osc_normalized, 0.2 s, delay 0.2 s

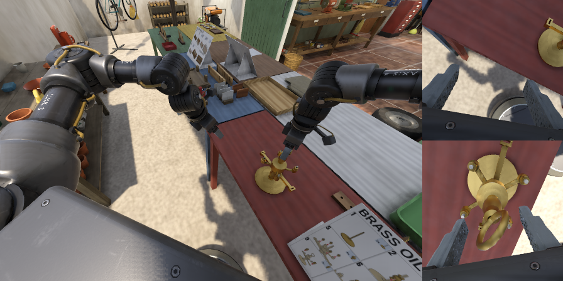R 568 -113 242, 0 0 -100, -95 30 -1, 67. L 544 181 273, 42 -25 -87, -51 -86 0, 84. Base. Camera 123 28 714, 62 24 -75, 36 -93 0

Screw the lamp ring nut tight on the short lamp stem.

[0.000, 0.003, -0.002, -0.001, 0.002, 0.647, -0.23, 0.000, 0.000, 0.000, 0.000, 0.000, 0.000, -0.52, 0.000, 0.000, 0.000]
